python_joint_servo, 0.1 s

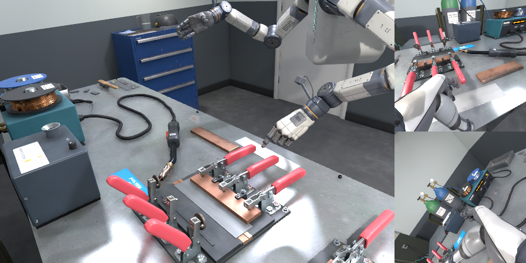R joints 31 33 -7 99 -96 58 -121, 527 -99 399, 3 99 -11, 98 -5 -20, 96, tips 15 -12 123, 21 106 124, 4 106 125, -13 107 122, -28 104 102. L joints -53 49 -22 128 -49 -47 136, 226 210 57, 35 -37 -86, -74 -67 -1, 58, tips 15 3 124, 15 -96 126, 6 -44 75, -10 -40 66, -21 -39 60. Torso joints 682. Camera 326 1082 547, 16 -87 -46, -99 -14 -8
right.servo_j([0.537, 0.568, -0.128, 1.731, -1.680, 1.019, -2.112])
right.gripper.move(0.096)
right.move_thumb(0.015, -0.012, 0.123)
right.move_index(0.021, 0.106, 0.124)
right.move_middle(0.004, 0.106, 0.125)
right.move_ring(-0.013, 0.107, 0.122)
right.move_little(-0.028, 0.104, 0.102)
left.servo_j([-0.927, 0.855, -0.384, 2.230, -0.854, -0.822, 2.378])
left.gripper.move(0.058)
left.move_thumb(0.015, 0.003, 0.124)
left.move_index(0.015, -0.096, 0.126)
left.move_middle(0.006, -0.044, 0.075)
left.move_ring(-0.010, -0.040, 0.066)
left.move_little(-0.021, -0.039, 0.060)
torso.move(0.682)

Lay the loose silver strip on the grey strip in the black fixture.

right.servo_j([0.536, 0.568, -0.128, 1.731, -1.680, 1.019, -2.113])
left.servo_j([-0.836, 0.784, -0.433, 2.140, -0.854, -0.791, 2.346])
left.move_thumb(0.015, 0.002, 0.125)
left.move_index(0.015, -0.097, 0.126)
